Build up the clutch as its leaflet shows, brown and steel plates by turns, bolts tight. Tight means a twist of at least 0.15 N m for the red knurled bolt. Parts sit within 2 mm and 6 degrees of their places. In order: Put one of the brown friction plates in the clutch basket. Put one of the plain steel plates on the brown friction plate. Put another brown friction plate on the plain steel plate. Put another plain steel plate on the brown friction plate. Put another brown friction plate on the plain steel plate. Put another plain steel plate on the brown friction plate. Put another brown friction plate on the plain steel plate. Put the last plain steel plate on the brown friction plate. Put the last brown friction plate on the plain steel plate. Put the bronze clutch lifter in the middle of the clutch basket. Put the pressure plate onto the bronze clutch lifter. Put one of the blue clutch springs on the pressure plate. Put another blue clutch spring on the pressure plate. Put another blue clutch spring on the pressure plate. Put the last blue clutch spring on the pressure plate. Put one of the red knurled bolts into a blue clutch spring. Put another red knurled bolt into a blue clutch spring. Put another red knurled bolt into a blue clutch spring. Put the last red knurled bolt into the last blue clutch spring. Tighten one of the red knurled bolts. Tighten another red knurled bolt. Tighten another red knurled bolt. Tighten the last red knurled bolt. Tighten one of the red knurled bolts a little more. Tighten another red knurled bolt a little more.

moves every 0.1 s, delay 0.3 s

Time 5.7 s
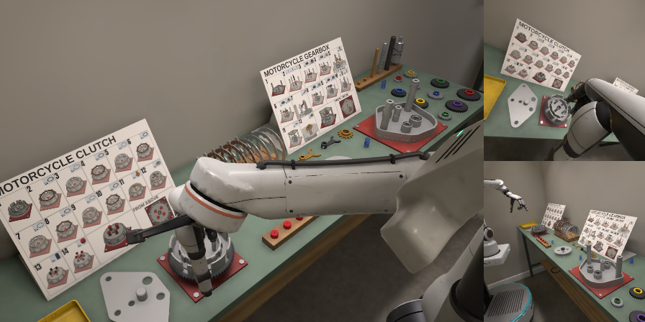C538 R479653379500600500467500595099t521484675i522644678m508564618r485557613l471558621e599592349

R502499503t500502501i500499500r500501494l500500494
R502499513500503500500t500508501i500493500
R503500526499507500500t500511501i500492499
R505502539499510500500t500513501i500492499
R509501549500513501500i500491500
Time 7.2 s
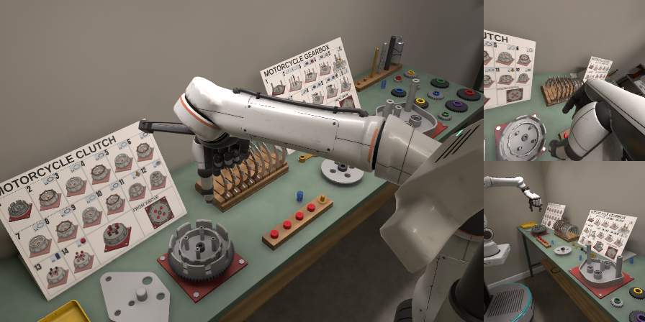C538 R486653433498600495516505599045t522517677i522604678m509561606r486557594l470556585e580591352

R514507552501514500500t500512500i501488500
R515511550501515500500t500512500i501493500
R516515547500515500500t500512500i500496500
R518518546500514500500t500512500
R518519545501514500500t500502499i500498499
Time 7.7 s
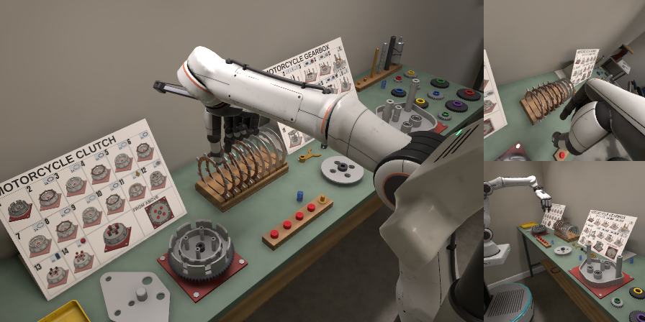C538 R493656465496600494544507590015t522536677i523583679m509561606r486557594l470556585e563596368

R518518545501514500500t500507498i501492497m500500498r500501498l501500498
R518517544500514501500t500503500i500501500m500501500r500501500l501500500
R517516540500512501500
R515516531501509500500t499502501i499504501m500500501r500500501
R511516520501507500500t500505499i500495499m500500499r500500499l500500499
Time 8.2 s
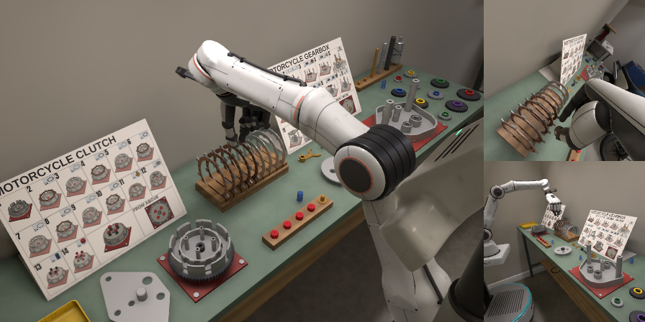C538 R502667490494600493566509574000t522549676i523578677m509562605r486557593l470556584e554605386

R506511510t501512496i502488496m500499495r500500496l500500496
R502507503t500501500i500502500m500499500r500499500l500499500
Rm500500502r500500501
Rr500500502l500500502
R501499499
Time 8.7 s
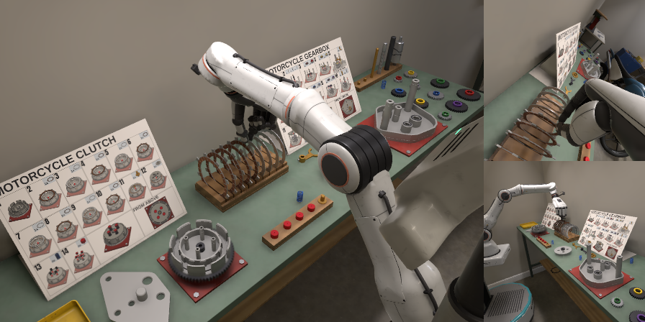C538 R507674500493600494574509567000t522555675i524575676m509561603r486557592l470556582e551611395

Rt500499500
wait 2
R502498499
hold
R502498499
hold
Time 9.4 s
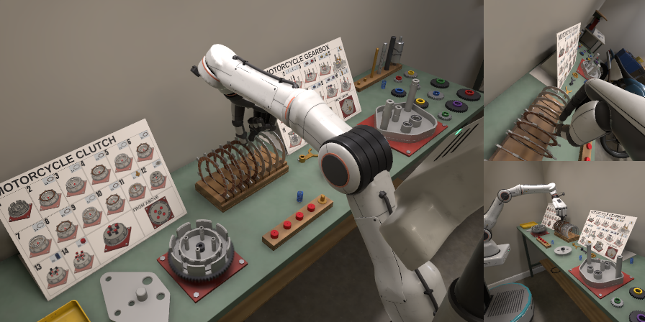C538 R507675500493600495574509567000t521551676i523581678m509562606r486557594l469556584e552611394

hold
R502506500
R503512500
R503513500499500499500
R501509500
R500505500
R501502500
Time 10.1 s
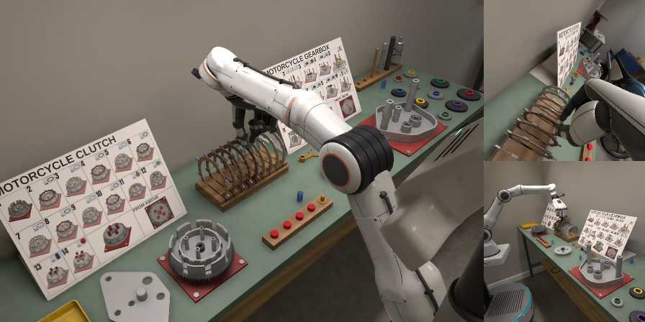C538 R507678500493600494574509567000t521551676i523581678m509562606r486557594l469556584e552611395

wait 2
R501499499
hold
Rt500502500i500499500
Rt500505500i500497501
hold
Rt500504500i500495500
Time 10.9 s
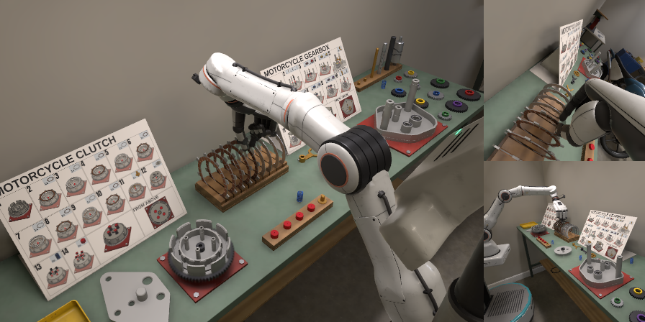C538 R507680501494600494574508567000t521552676i523581678m509562606r486557594l469556584e551611395

Rt500504500i501494500
Rt500504499i501494498
R501498499500501500500t502516494i503483493m500500496r500501497l501500497
R500492499502504499500t503528488i505473487m500499495r500500496l501501496
R499484499504507497500t504531486i506470485m500500495r500500496
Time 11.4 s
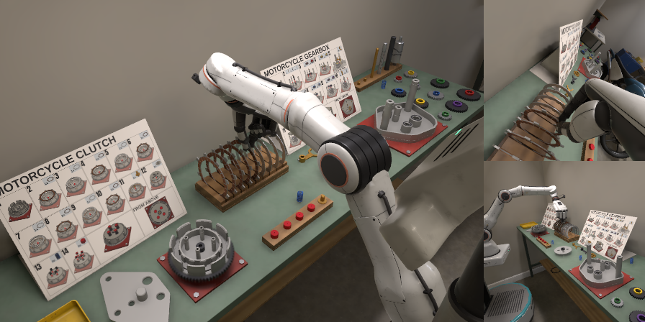C538 R507680501494600494574508567000t521556677i523577679m509562606r486557594l469556584e551611395

R499476498505511494500i506470486m500500495r500500496l501501496
R500470498505513493500m500500496r500500496
R502461495504509495500m500500496r500501496l500501497
R505453493502505497500t504529488i506469486m500500496r500501496l500501497
R508447493m500500496r500501496l500501497
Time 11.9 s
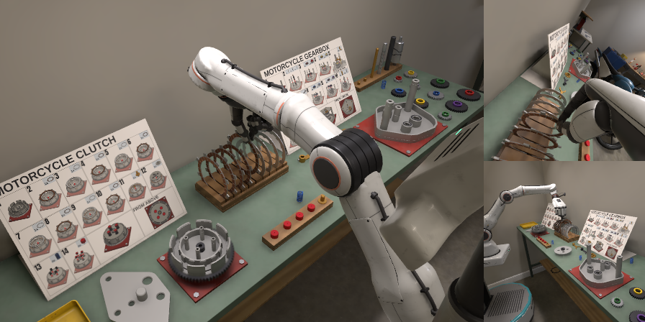C538 R507672501500600500582500557000t521559676i523576678m509562598r486557588l470557579e548614396

R508448492498500500500m500500496r499501496l500501497
R512455483495500504500m500501496r499501497l500501497
R516465473491500508500
R521476466489500511500t505529487m500502498r500502498
R521489462487500513500
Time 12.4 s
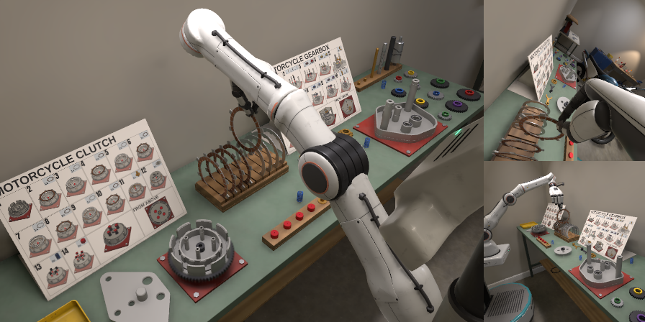C538 R510645496501600501586499551000t520559676i523576678m509563591r486559581l469559573e545618398

R520498462486501514500
R516504465486500513500
R511510468486500513500
R505514470486500514500
R499520472486500514500
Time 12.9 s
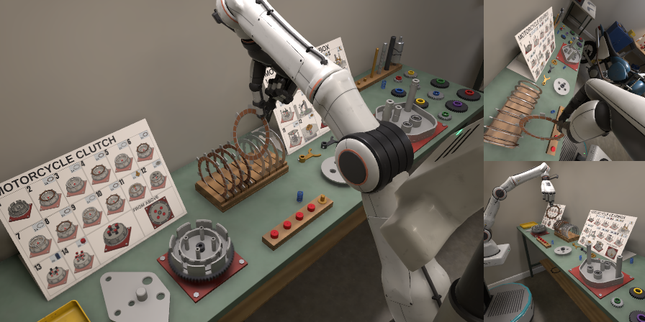C538 R517639477479596482583527548000t521559676i523576678m509565589r486560580l469559572e557605389

R493527474486500513500
R490531476486501513500
R489531477487501513500
R488532477488500514500
R488534477487500514500
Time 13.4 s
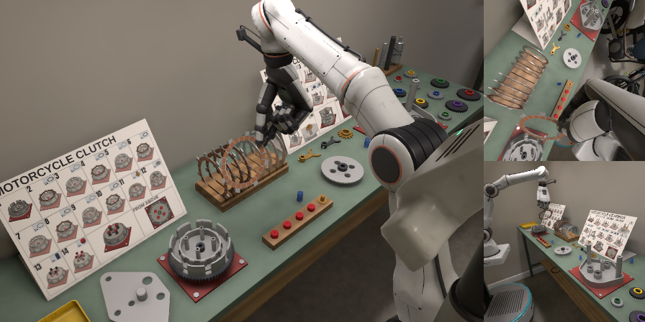C538 R513652460454578457571561536000t521559676i523576678m509565589r486560580l469559572e569598381

R487535477487501514500
R486535478488501513500
R486535476488501513500
R487535475488501513500t506529488r499501499
R487534475488501513500
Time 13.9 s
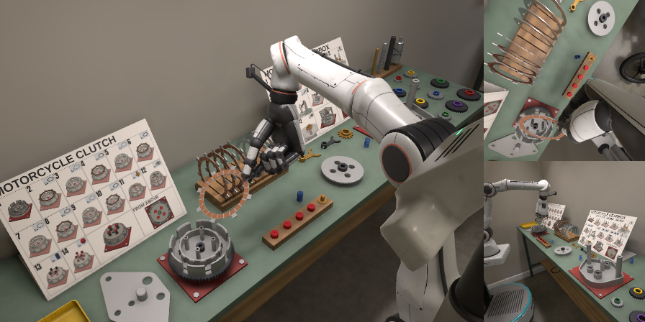C538 R505667447438554442553582519000t521559676i523576678m509565589r486560580l469559572e572597379

R486532477488501513500
R488528481490500511500
R492521486493500508500
R497512492496501504500
R500505496
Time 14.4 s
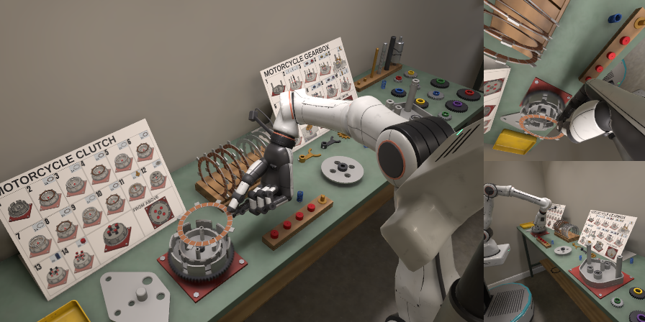C538 R496684434428522434531595498000t521559676i523576678m509565589r485561579l469559572e571599383

R501501498500500501500
hold
hold
hold
R501503500504501498500
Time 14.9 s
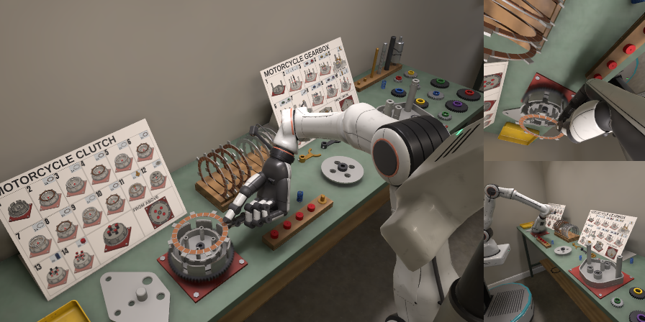C538 R494688431427514433525597492000t521559676i523576678m509565589r485561579l469559572e571600386

R500507501508501497500
R500511501507501498500
R500513501505501498500
R500509500
R500503499
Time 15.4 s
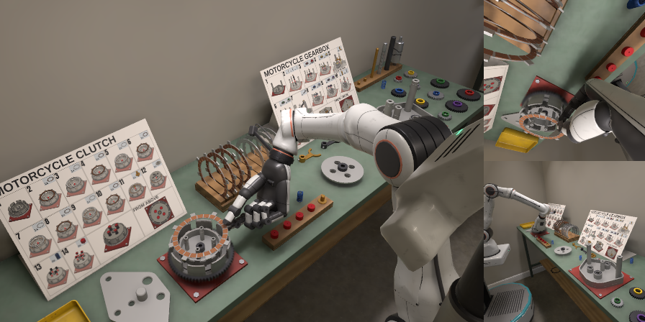C538 R494692432427521435528596500000t521559676i523576678m509565589r485561579l469559572e571599384

hold
hold
hold
Rt504515495i503484494
R501500499t501500500i500499500l500500501
Rt500499500i500501500l500500501
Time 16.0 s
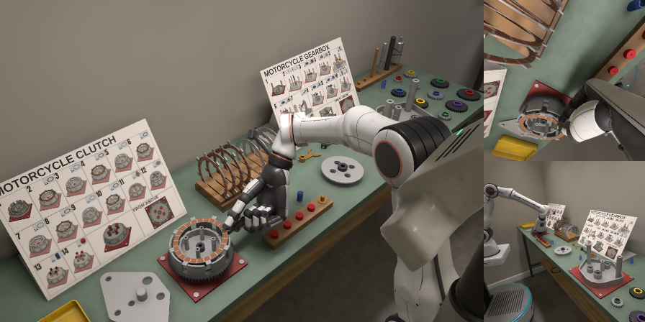C538 R494695432426523436529596501000t521558676i523575678m509565589r485561579l469559572e571599384

R500500499t500499500i500502500l501500500
Rt500499499i500503499l501500500
R501499500t500499499i499504500
R510497504t500498499i499506500
R518495507i499506501
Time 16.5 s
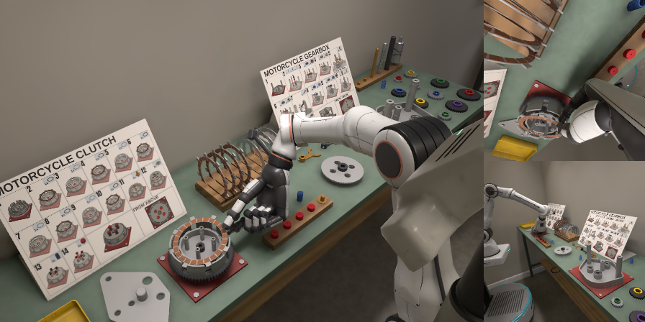C538 R494695432426523436529596501000t521554676i524576678m509565589r485561579l469559572e571599384

R516487505t500499500m500500501r500499501
R509481502i500501501m500497505r500498506l501497504
R503485500t501499501m500499505r500498505l500498504
R502494500i500499500m500499509r500498509l501498508
R501498499m500500506
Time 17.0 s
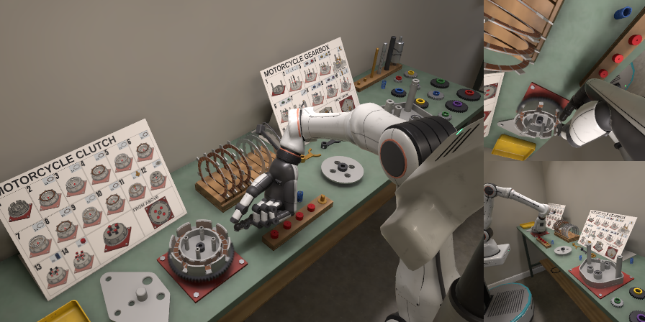C538 R499690434426523437529596501000t520553676i523583678m509563591r485559581l469558574e573598383

Rr500499506l501500504
Rm500500503l501500502
Rm500500503r500500503l501500502
R501499501t500499500i500501500m500500503
R502495508503499497500m500500503l500500502
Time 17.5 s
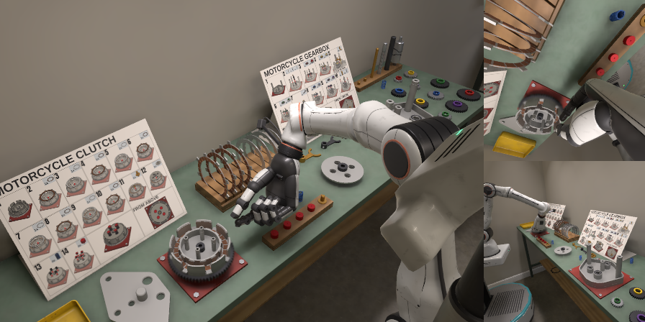C538 R500688434426523436529596501000t521552676i523582678m509562600r486557592l469556582e573598382

R503491516507498494500t500499500
R505488523510498491500m500500502
R506487528512498489500
R506484531513498488500
R506483533514498487500
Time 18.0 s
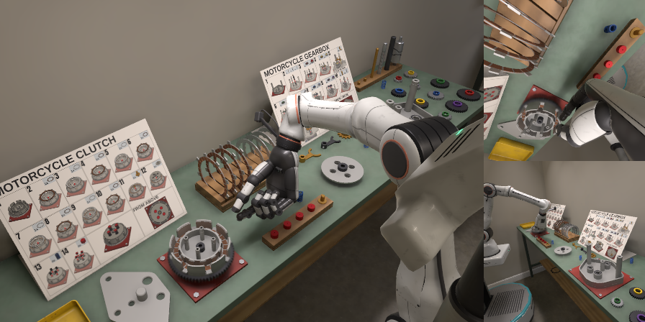C538 R501686439429532437535593508000t521551676i523583678m509562604r486557594l469556585e573598382

R505484531514498487500
R505485530514498487500
R505485529514498487500
R505484529514498487500
R504487530514498488500
